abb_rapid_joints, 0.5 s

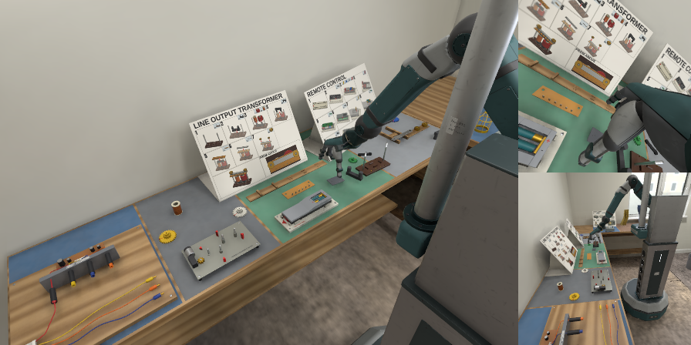R joints -88 39 110 -6 11, 60 578 102, -12 3 -99, 19 98 0, 72, tips 15 -12 123, 16 105 124, 7 44 74. Torso joints 646. Base. Camera -625 -47 785, 42 67 -61, 82 -57 -6
MoveAbsJ [-87.9,39.0,109.7,-6.4,11.1], vmax, fine, tool0;
g_MoveTo 71.5;
Set_thumb [15.4,-12.0,122.8];
Set_index [15.5,105.4,123.5];
Set_middle [6.7,43.7,74.3];
Set_torso [646.4];
Set_base [0.0,0.0,0.0];

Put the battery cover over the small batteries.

MoveAbsJ [-88.1,39.0,109.8,-6.5,11.2], vmax, fine, tool0;
g_MoveTo 71.7;
Set_thumb [16.0,-11.3,123.5];
Set_index [15.8,105.9,123.7];
Set_middle [6.7,43.7,74.4];
Set_base [70.8,1.5,2.6];
